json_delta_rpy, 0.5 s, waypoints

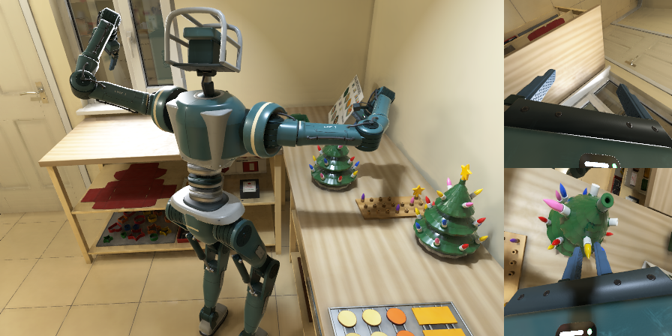R 474 -373 213, -13 47 -87, 49 79 35, 22. L 83 632 538, 5 64 -77, -2 77 64, 110. Base. Camera -808 -734 835, 71 49 -51, 54 -84 -5

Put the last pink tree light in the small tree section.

{"right": {"position": {"x": -0.3, "y": -69.5, "z": 0.0}, "rotation": {"roll": -6.1, "pitch": -2.0, "yaw": -4.3}, "grip": 0.24}, "left": {"position": {"x": 0.2, "y": 0.0, "z": 0.0}}, "base": {"forward": -0.1, "left": 0.0, "turn_left": 0.0}}
